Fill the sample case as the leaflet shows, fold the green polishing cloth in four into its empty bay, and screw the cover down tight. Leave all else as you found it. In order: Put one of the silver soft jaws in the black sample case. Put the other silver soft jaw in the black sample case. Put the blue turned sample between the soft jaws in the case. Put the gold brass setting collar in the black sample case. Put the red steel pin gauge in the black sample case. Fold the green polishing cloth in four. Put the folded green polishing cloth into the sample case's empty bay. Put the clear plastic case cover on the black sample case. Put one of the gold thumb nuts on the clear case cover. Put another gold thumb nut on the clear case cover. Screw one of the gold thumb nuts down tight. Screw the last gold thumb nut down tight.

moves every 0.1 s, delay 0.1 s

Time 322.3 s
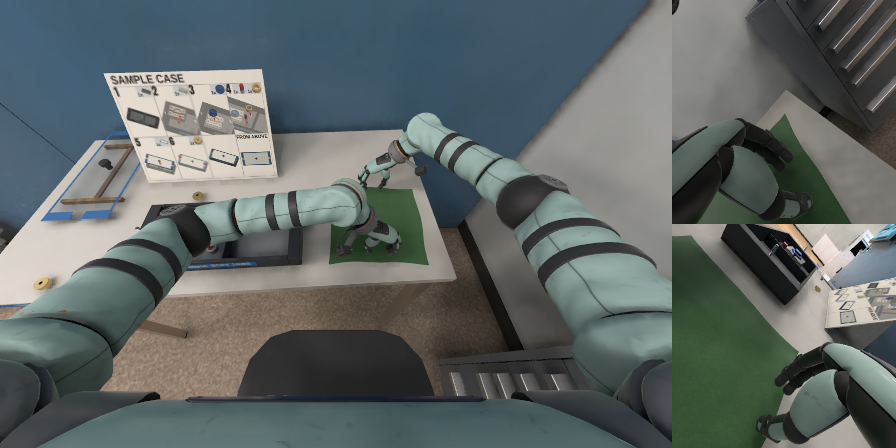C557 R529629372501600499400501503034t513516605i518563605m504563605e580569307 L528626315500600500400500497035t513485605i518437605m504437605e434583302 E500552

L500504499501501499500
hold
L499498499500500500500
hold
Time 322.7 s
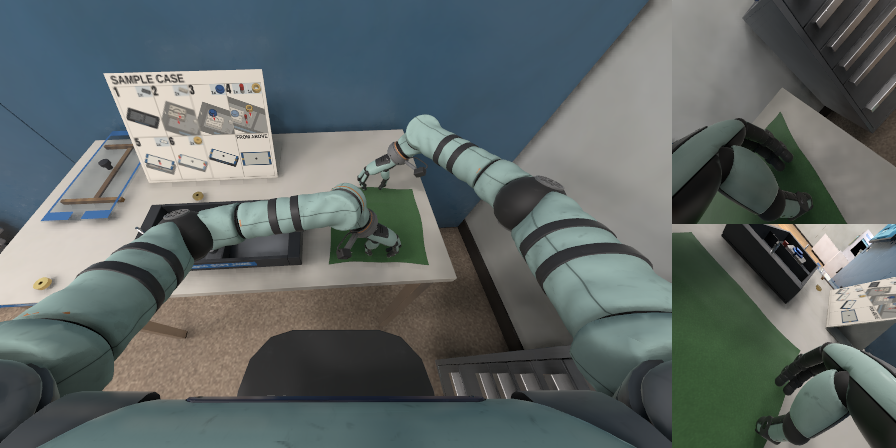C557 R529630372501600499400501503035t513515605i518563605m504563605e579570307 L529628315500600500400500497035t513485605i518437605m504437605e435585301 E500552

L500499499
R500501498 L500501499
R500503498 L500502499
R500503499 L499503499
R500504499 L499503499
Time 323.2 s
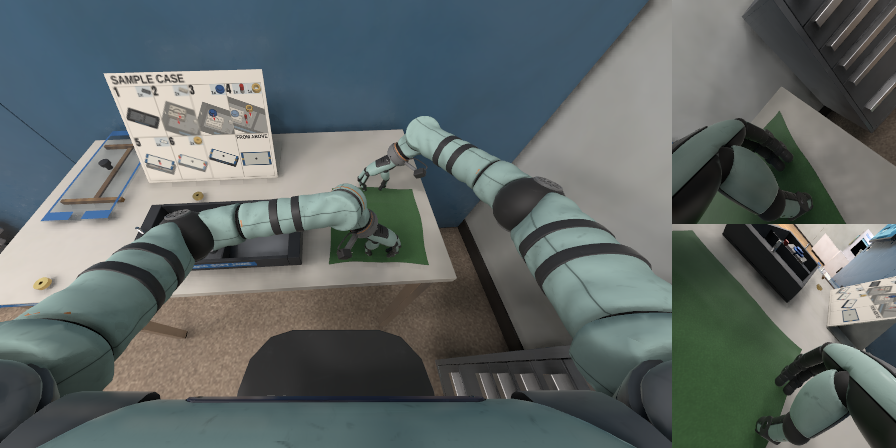C557 R529631372501600499400501503035t513515605i518563605m504563605e579570307 L529629315500600500400500497035t513485605i518437605m504437605e435585301 E500552

R499504498 L499504500
R499503498 L499504500
R500501498
hold
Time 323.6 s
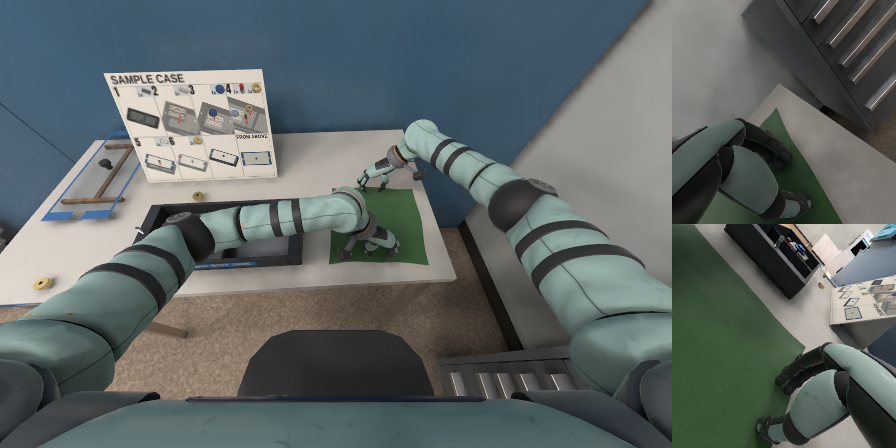C557 R529633373501600499400501503035t513515605i518563605m504563605e577572307 L529631315500600500400500497035t513485605i518437605m504437605e435587300 E500552

hold
R500499498 L499500498
R500500499 L499501498
hold
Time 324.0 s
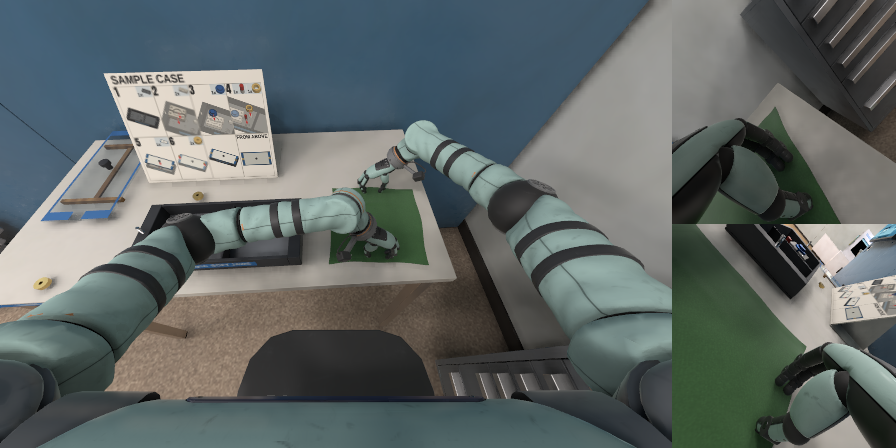C557 R529633373500600499400501503035t513516605i518563605m504563605e577572307 L529632315500600500400500497035t513485605i518437605m504437605e435587300 E500552

R500500498
Lm500499500
hold
Rt500502500i500498500m500499500 Lt500498500i500502500m500501500
Rt501507499i500495499m500498499 Lt500492499i500504500m500503500
Rt501515497i500490498m500495499 Lt501485497i500509499m500505499
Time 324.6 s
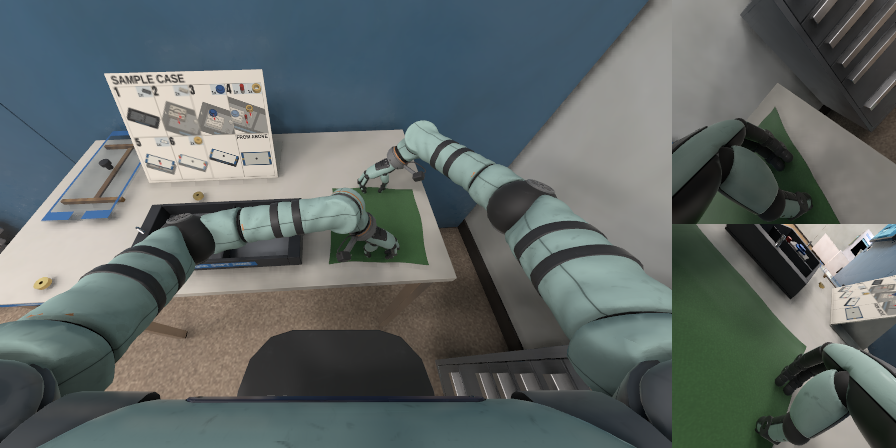C557 R529634373501600500400501503034t513516604i518563605m504563605e577572307 L529632315500600500400500497034t513484605i518437605m504437605e435587300 E500552

Rt501519495i500488497m500494498 Lt502481495i499512497m500507498
Rt501515496i500490498m500494499 Lt501487497i500509498
Rt500507498i500495499 Lt500496500i500504500m500504500
Rt500500501i500499501m500497501 Lt499502502i500499501
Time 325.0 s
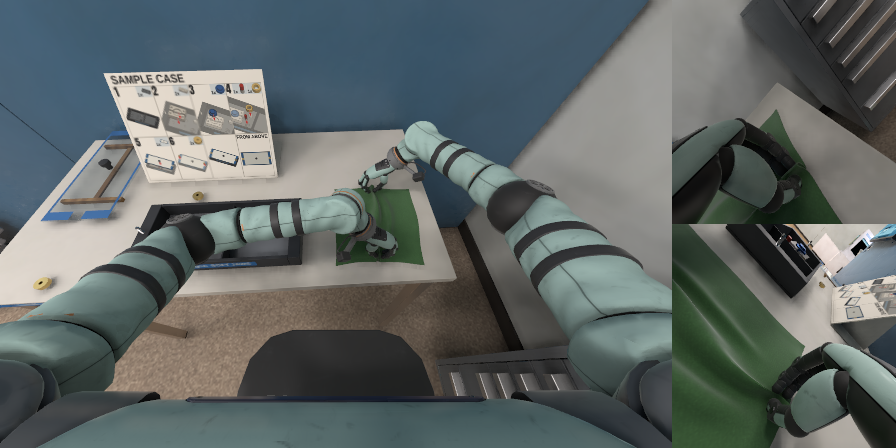C557 R529634373501600499400501503006t514534600i518550603m504556603e577572307 L528632315500600500400500497008t514467601i517449603m504444603e435587300 E500552

Rt499496502i500502501 Lt499504502
Ri500501501
Rt500496502i500501501 Lt500504501i500499501
Rt500499501m500499500 Lt500506502i500498501m500500501
Rt500501500i500498500m500498500
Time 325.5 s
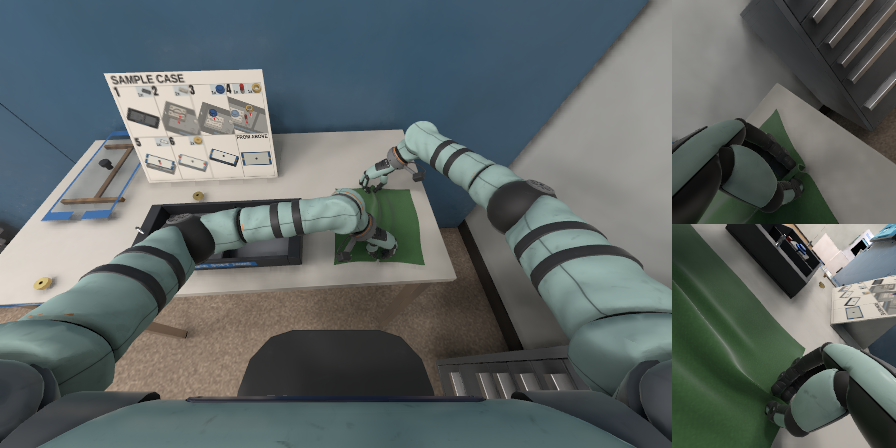C557 R529634373501600499400501503009t513530603i518551604m504554604e577572307 L528632315500600500400500497012t513471603i517448604m504446604e435587300 E500552

Rt500504499i500497499m500497500 Lt500502501i501499501m500501501
Rt501510497i500493498m500496499 Lt500496499i500501500m500501500
Rt501510497m500496499 Lt501488497i500507499m500503499
Rt501506498 Lt501483494i499510497m500505498
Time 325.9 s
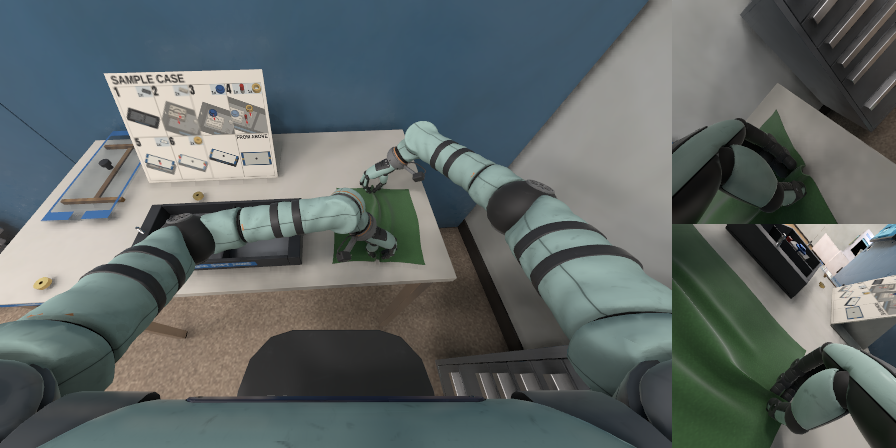C557 R529634373501600499400501503001t514535602i518547603m504550604e577572307 L529632315500600500400500497013t513472604i518447605m504446605e435587300 E500552

Rt500506498i499495499m500497500 Lt501485495i500509497m500505498
Rt501507498 Lt501489496i500508497m500505499
Rt501509497i499493498m500497500 Lm500503499
Rt501512495i500491497m500496499 Lt502490496i499510496m500503499
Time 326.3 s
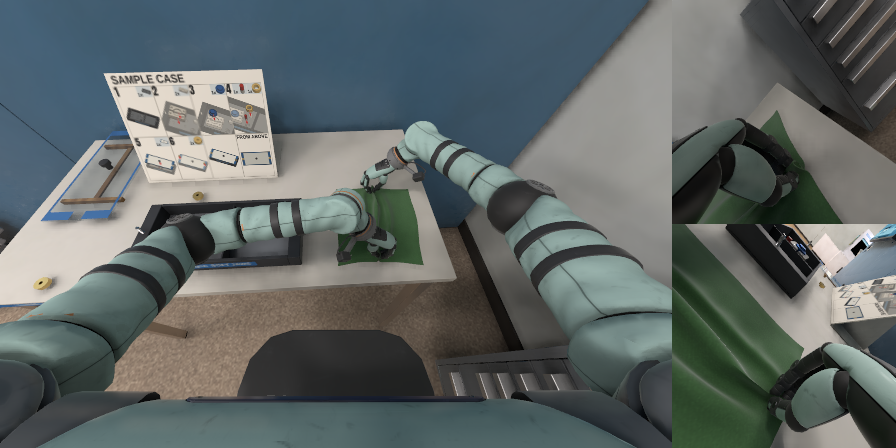C557 R529634373501600499400501503000t513536602i517546604m504548604e577572307 L528632315500600500400500497000t513462601i518451604m504451604e435587300 E500552

Lt502489496i499511496m500503499
Rt501513495i499490496m500496499
Lt502489495m500503499
Ri499490496 Li500512496m500504499
Rt502513494m500496498 Lt502489495
Rt502514494i500489495
Lt501488494i499512495m500504498
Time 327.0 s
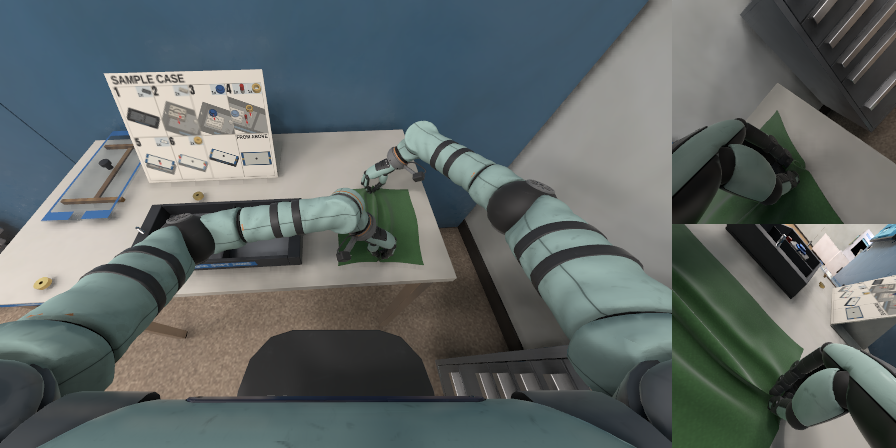C557 R529634373501600499400501503000t513536602i518546604m503546604e577572307 L528632315500600500400500497000t514462602i519451605m503453604e435587300 E500552

hold
Ri499489496
Li498512495
R499496499 L499497499
R499493499i499488495m501496499 L499492499t502488495
R500488499 L500487500
R500485498 L500485499
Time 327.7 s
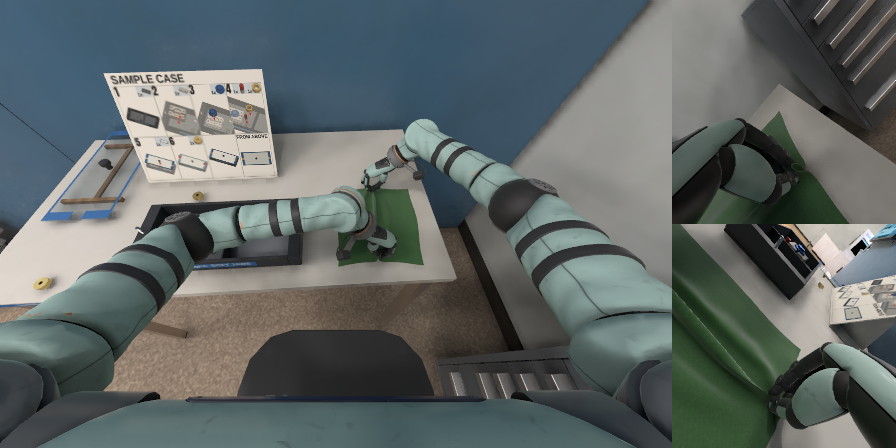C557 R529632373501600499400501503000t513536603i518546605m504545604e577571307 L528630315500600500400500497000t513462602i517451605m503453604e435586300 E500552

R500484497m500496498 L500484498
R500483498 L500484498
R500482499 L500484499
R499482499 L500483499
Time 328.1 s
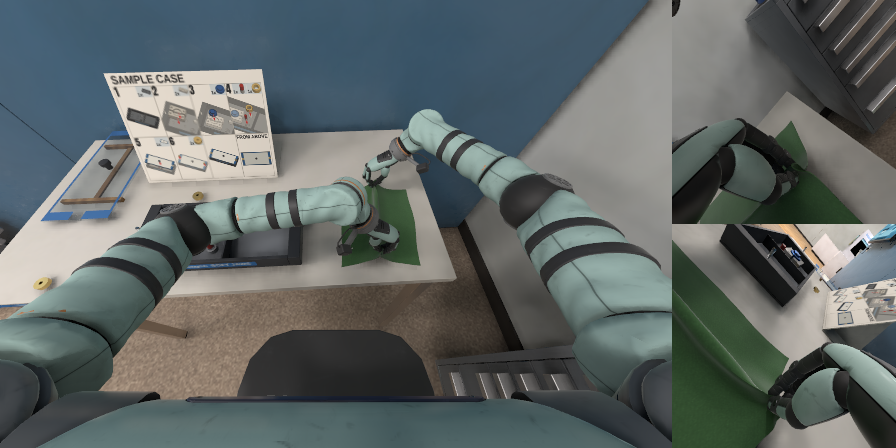C557 R530626373501600500400501503000t513536603i518546605m504544604e581569307 L529623315500600500400500497000t513462602i517451605m503453604e435583302 E500552

R499482499 L500483499
R500482499 L499483499
R500483498 L498483499
R499483498 L499483498
